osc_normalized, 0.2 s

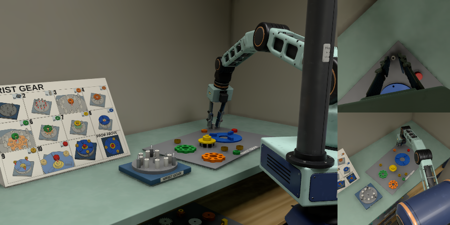R 792 102 39, 30 7 -95, 21 -98 0, 30. Base. Camera -691 492 386, 97 -12 -19, -12 -99 0

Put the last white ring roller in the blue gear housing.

[-0.002, -0.002, -0.002, 0.000, 0.000, 0.000, 0.84, 0.000, 0.000, 0.000]
